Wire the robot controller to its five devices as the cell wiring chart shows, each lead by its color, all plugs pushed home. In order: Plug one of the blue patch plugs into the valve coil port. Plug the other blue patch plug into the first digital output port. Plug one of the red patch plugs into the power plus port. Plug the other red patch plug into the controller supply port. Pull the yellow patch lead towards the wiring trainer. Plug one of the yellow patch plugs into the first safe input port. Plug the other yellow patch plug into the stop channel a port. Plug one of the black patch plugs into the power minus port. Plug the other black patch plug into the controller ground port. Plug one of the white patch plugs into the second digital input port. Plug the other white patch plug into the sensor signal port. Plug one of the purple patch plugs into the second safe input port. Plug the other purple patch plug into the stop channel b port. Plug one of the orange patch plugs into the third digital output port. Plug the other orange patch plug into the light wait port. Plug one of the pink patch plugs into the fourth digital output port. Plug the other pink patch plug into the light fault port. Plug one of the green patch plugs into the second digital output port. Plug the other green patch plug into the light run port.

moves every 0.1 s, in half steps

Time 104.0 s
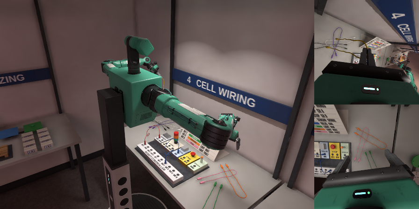C525 R606691515524594525572500431110e553612422 L508652730567570475545435438003e388616702

hold
hold
hold
hold
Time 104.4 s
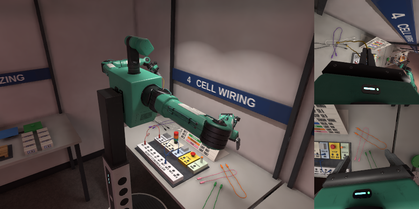C525 R606691515524594525572500431110e553612422 L508653730567570475545435438003e388616702

hold
hold
hold
hold
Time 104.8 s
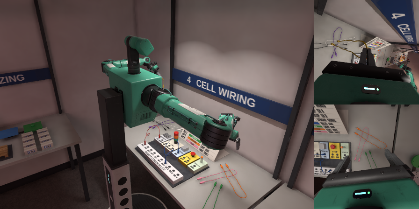C525 R606691515524594525572500431110e553612422 L508653730567570475545435438003e388616702

hold
hold
hold
hold
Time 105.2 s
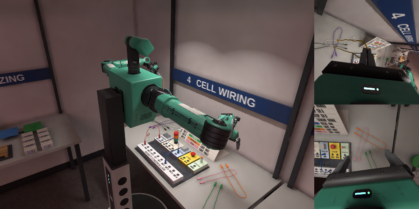C525 R606691515524594525572500431110e553612422 L508653730567570475545435438003e388616702

hold
hold
hold
hold
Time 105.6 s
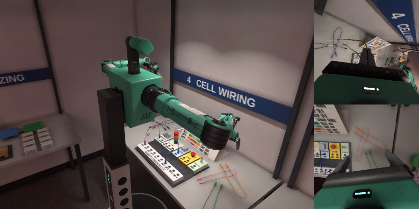C525 R606691515524594525572500431110e553612422 L508653730567570475545435438003e388616702

hold
hold
hold
hold
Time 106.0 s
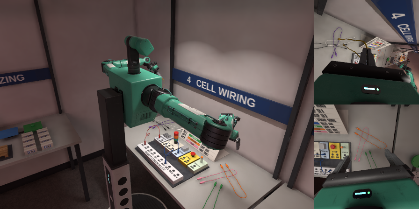C525 R606691515524594525572500431110e553612422 L508653730567570475545435438003e388616702

hold
hold
hold
hold
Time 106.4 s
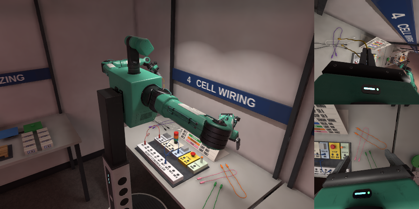C525 R606691515524594525572500431110e553612422 L508653730567570475545435438003e388616702

hold
hold
hold
hold
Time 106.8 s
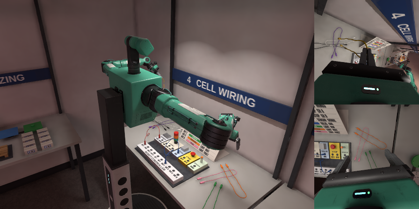C525 R606691515524594525572500431110e553612422 L508653730567570475545435438003e388616702

hold
hold
hold
hold
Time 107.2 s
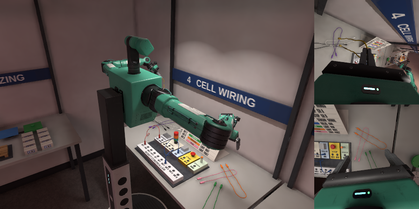C525 R606691515524594525572500431110e553612422 L508653730567570475545435438003e388616702

hold
hold
hold
L484500492
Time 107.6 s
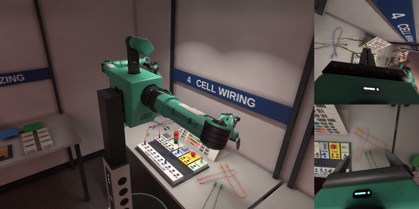C525 R606691515524594525572500431110e553612422 L508653730567570475545435438003e388616702

L468502483
L450504478502500501500
L435508471502502504500
L419512462505506511500
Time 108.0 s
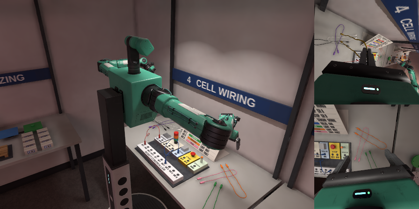C525 R606691515524594525572500431110e553612422 L498654726566571475545437437003e379612697

L406518456508508517500
L399526456510510521500e441478455
L394532457514512526500
L393536459517514526500
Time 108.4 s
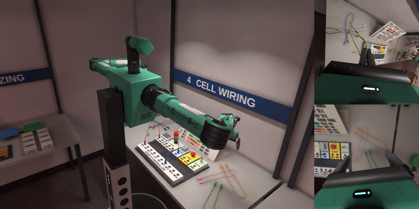C525 R606691515524594525572500431110e553612422 L477660717553582478549449429003e366607686

L393542459518514527500
L397546460518514527500
L396550461518514527500
L402554463515512520500e462468445
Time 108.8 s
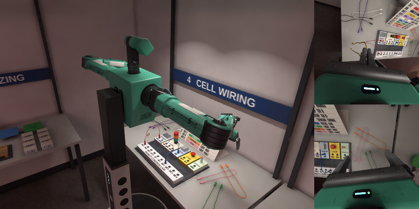C525 R606691515524594525572500431110e553612422 L454670709534593486549470418003e355599674

L405560462513510516500e465470445
L415570462511508512500e474472453
L426580460509508511500e484476467
L441592458506508509500e497486491
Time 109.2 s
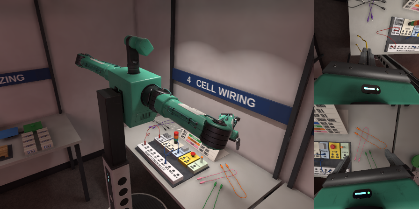C525 R606691515524594525572500431110e553612422 L436686701523597492546482413003e349593664

L460598459503506507500e508496513
L480604455499506504500e521508536
L496604452496508502500e532522553
L510602449493508503500e541538564
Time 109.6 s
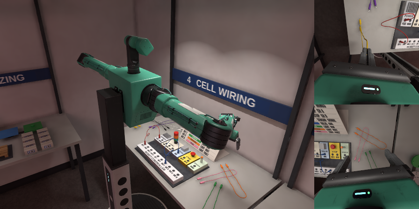C525 R606691515524594525572500431110e553612422 L431708691520598491541483410003e353595671

L521602444491508503500
L536594440489510502500
L544588435489514502500
L550578433488514504500
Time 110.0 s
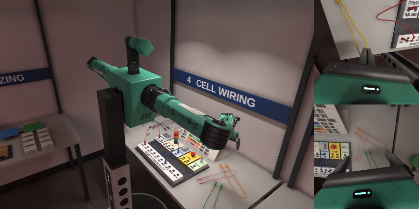C525 R606691515524594525572500431110e553612422 L438730678517597482534477409003e367607688

L554574428485514504500
L555568429487514505500
L557564430488512504500
L552558436491510503500e586570537
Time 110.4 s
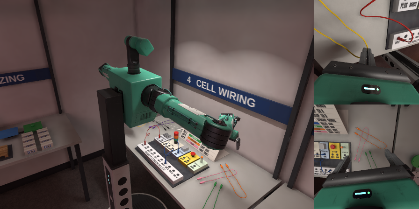C525 R606691515524594525572500431110e553612422 L450746663511595470526468409003e386624700

L547552445493508503500e585562528
L541548453493506503500e573558518
L531546461e561552510
L523540470497502501500e545544504
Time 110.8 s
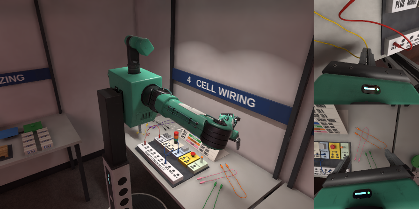C525 R606691515524594525572500431110e553612422 L459756653507594466523465409003e402637704

L517532475e533536501
L511524481
L505518489500500500527
hold
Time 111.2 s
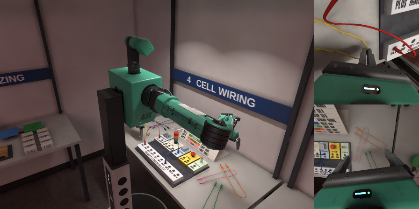C525 R606691515524594525572500431110e553612422 L462763648507593465522464409015e408643704

L499502497
hold
L498498499
L496494502
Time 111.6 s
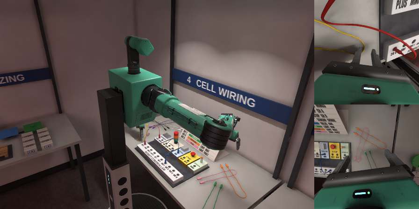C525 R606691515524594525572500431110e553612422 L462764648507593465522464409030e408643704

L497488505
L493474510
L491464513
L493474510
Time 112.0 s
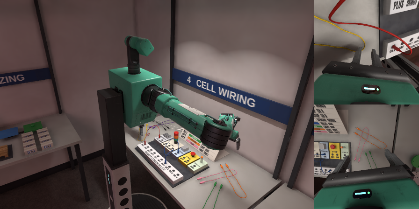C525 R606691515524594525572500431110e553612422 L461759650507593465522464409030e405639704

hold
hold
hold
L498498499
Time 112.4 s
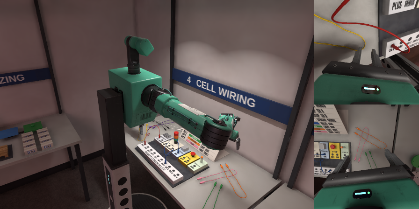C525 R606691515524594525572500431110e553612422 L461758650507593465522464409030e404638704

L497496501500500500497
L497482505500500500507
L495466511503502499500
L493468524513516495500
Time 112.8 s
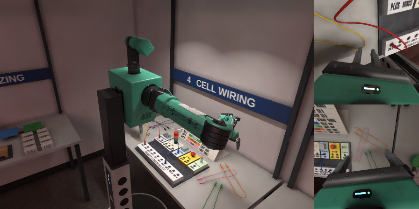C525 R606691515524594525572500431110e553612422 L461754652506594465522465409027e402636704

L493478539526532491500
L488488550533544491500
L488496557539552492500
L488500557542554495500
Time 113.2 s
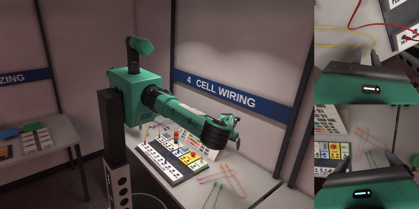C525 R606691515524594525572500431110e553612422 L459751662505599486490487401027e398632704

L491502557542552499500e508500503
L491502557541554504500e514502505
L492502555539554507500e517506504
L491502557541554511500
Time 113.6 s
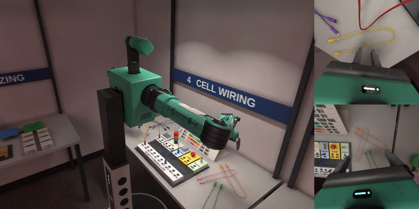C525 R606691515524594525572500431110e553612422 L457752675504599514451515414027e400633704

L492502555540552515500
L490504554540552520500
L490504554540550522500
L489502553538546526500
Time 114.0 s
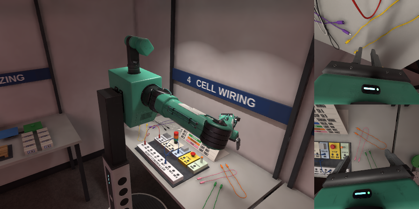C525 R606691515524594525572500431110e553612422 L456753687503591542420527447027e405636705

L488502554538546530500e522524500
L489502553538544533500
L488504550537540535500
L491510549534534532500e525534495
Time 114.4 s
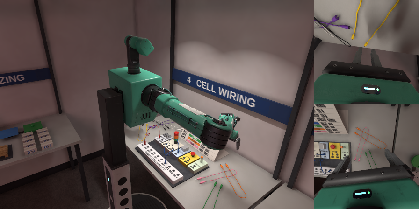C525 R606691515524594525572500431110e553612422 L454753699501576565403515483027e410641705

L493518550528528531500e519534493
L491526545519518522500
L495530540510508509500
L495526528503502502500
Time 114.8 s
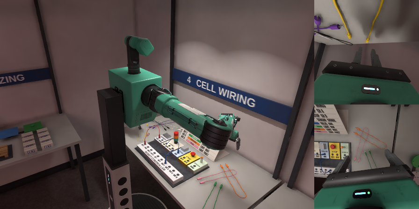C525 R606691515524594525572500431110e553612422 L453759709500565576400500499027e414647704

L498520518
L497512508500500500500
hold
hold
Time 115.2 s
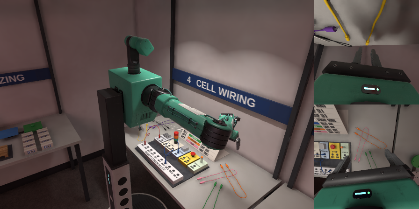C525 R606691515524594525572500431110e553612422 L453762711500565576400500499027e415649703

hold
L497506515
L496514531
L494524534
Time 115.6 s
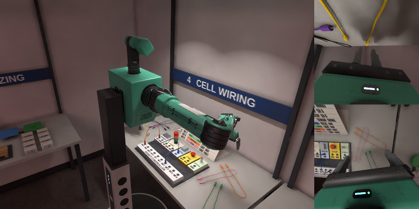C525 R606691515524594525572500431110e553612422 L453764716499564576400500499027e415649703

L494532530
L498530518
L498522506
L496516502
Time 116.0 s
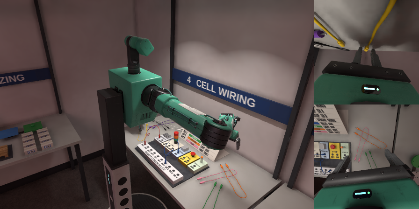C525 R606691515524594525572500431110e553612422 L452770719499565576400500499027e417652702

L498510499500500500473
hold
hold
hold
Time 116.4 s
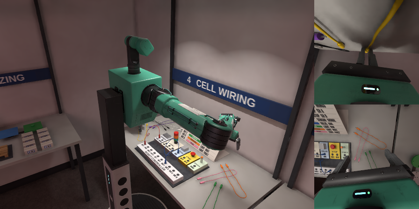C525 R606691515524594525572500431110e553612422 L452771719499564577400500499011e418653702

hold
hold
L497480498
L499456490
L508436470498498496500e481462511
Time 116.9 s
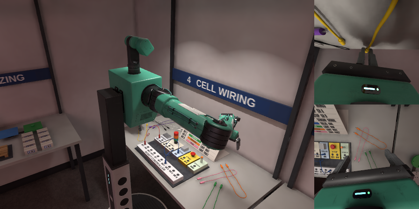C525 R606691515524594525572500431110e553612422 L452766718499565576400500499011e415650703

L516430444495498489500e479462510
L527436414485494476500e471468504
L537448392474490463500e466474501
L543458387467486456500e469482499
